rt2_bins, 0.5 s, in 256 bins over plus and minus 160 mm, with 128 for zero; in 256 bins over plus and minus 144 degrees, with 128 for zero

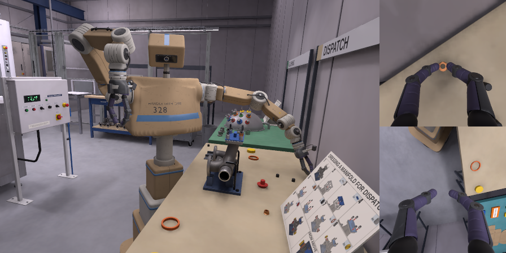R 375 -318 353, 0 0 -100, 86 51 0, 24, tips 0 -20 145, 0 20 146. L 502 648 33, 51 14 -85, 27 -96 0, 13, tips 0 16 146, 0 -14 147. Base. Camera 1221 -461 523, -87 45 -22, 45 89 4

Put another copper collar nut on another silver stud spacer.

0 128 128 128 128 128 128 207 128 128 128 128 128 128 134 82 193 128 128 128 255 128 128 128 128 128 128 128 128 128
